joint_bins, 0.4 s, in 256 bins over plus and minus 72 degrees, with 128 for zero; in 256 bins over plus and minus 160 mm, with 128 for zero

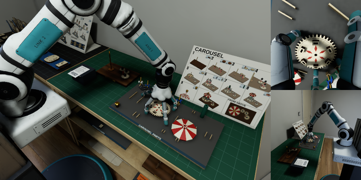R joints 35 43 97 0 40 -9, 517 -322 28, 0 0 -100, 90 -43 0, 138, tips 0 -77 147, 113 -37 129, 45 62 147, -45 63 147, -111 -36 131. Torso joints 684. Base. Camera -31 -570 644, 61 45 -65, 60 -80 1

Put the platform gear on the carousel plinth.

128 128 128 128 128 128 200 128 135 128 128 128 128 125 124 128 132 123 128 128 128 128 128 128 128 128
